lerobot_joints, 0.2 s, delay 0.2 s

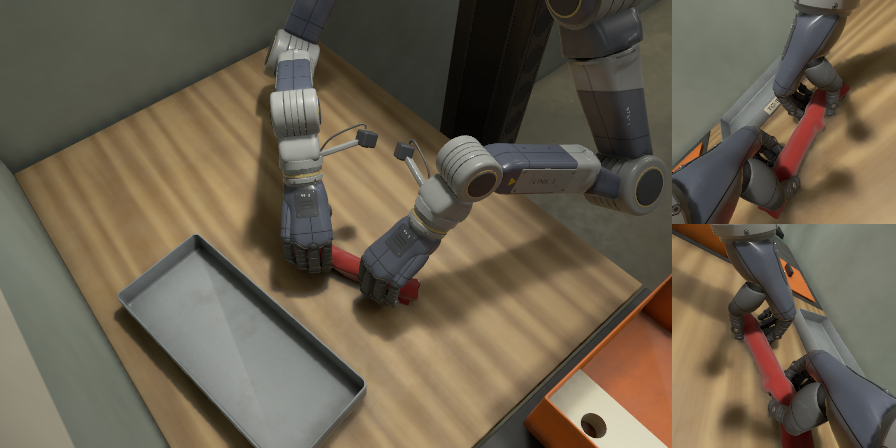R joints 4 37 -49 85 29 -72 0, 492 73 835, 0 0 -100, 66 75 0, 19, tips 21 30 123, 19 68 126, 3 59 124, -12 56 122, -27 58 109. L joints 70 33 -86 112 27 -75 14, 460 183 835, 0 0 -100, -97 25 0, 21, tips 21 -30 123, 19 -70 126, 4 -62 125, -12 -57 122, -28 -60 109. Torso joints 553. Base. Camera 792 438 1574, -40 -43 -81, -69 72 -5
{"right_j1.pos": 4.1, "right_j2.pos": 37.2, "right_j3.pos": -48.6, "right_j4.pos": 85.4, "right_j5.pos": 29.0, "right_j6.pos": -72.3, "right_j7.pos": -0.1, "right_grip.pos": 19, "right_thumb_x.pos": 21.0, "right_thumb_y.pos": 30.2, "right_thumb_z.pos": 123.2, "right_index_x.pos": 19.4, "right_index_y.pos": 68.3, "right_index_z.pos": 126.1, "right_middle_x.pos": 3.5, "right_middle_y.pos": 59.2, "right_middle_z.pos": 124.3, "right_ring_x.pos": -12.5, "right_ring_y.pos": 56.5, "right_ring_z.pos": 121.7, "right_little_x.pos": -27.1, "right_little_y.pos": 58.1, "right_little_z.pos": 109.4, "left_j1.pos": 69.9, "left_j2.pos": 33.3, "left_j3.pos": -85.8, "left_j4.pos": 112.3, "left_j5.pos": 26.6, "left_j6.pos": -74.8, "left_j7.pos": 14.3, "left_grip.pos": 21, "left_thumb_x.pos": 21.3, "left_thumb_y.pos": -30.1, "left_thumb_z.pos": 123.4, "left_index_x.pos": 19.4, "left_index_y.pos": -69.7, "left_index_z.pos": 126.1, "left_middle_x.pos": 3.7, "left_middle_y.pos": -61.6, "left_middle_z.pos": 124.5, "left_ring_x.pos": -12.3, "left_ring_y.pos": -57.5, "left_ring_z.pos": 121.6, "left_little_x.pos": -27.6, "left_little_y.pos": -59.7, "left_little_z.pos": 109.0, "t1.pos": 553.4, "forward.pos": 0.0, "left.pos": 0.0, "turn_left.pos": 0.0}

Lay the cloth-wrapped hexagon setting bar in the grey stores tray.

{"right_j1.pos": 4.2, "right_j2.pos": 37.5, "right_j3.pos": -48.5, "right_j4.pos": 85.3, "right_j5.pos": 29.7, "right_j6.pos": -72.5, "right_j7.pos": -0.8, "right_grip.pos": 4, "right_thumb_x.pos": 18.8, "right_thumb_y.pos": 58.1, "right_thumb_z.pos": 112.3, "right_index_x.pos": 19.8, "right_index_y.pos": 44.0, "right_index_z.pos": 118.0, "right_middle_x.pos": 4.5, "right_middle_y.pos": 51.1, "right_middle_z.pos": 121.2, "right_ring_x.pos": -12.5, "right_ring_y.pos": 55.5, "right_ring_z.pos": 121.7, "right_little_x.pos": -27.1, "right_little_y.pos": 57.1, "right_little_z.pos": 109.4, "left_j1.pos": 70.5, "left_j2.pos": 33.4, "left_j3.pos": -85.9, "left_j4.pos": 112.5, "left_j5.pos": 27.1, "left_j6.pos": -74.8, "left_j7.pos": 13.7, "left_grip.pos": 6, "left_thumb_x.pos": 19.1, "left_thumb_y.pos": -60.4, "left_thumb_z.pos": 110.2, "left_index_x.pos": 20.4, "left_index_y.pos": -43.6, "left_index_z.pos": 118.1, "left_middle_x.pos": 4.9, "left_middle_y.pos": -52.7, "left_middle_z.pos": 121.4, "left_ring_x.pos": -12.4, "left_ring_y.pos": -56.5, "left_ring_z.pos": 121.6, "left_little_x.pos": -27.6, "left_little_y.pos": -58.6, "left_little_z.pos": 109.0, "t1.pos": 553.5, "forward.pos": 0.0, "left.pos": 0.0, "turn_left.pos": 0.0}
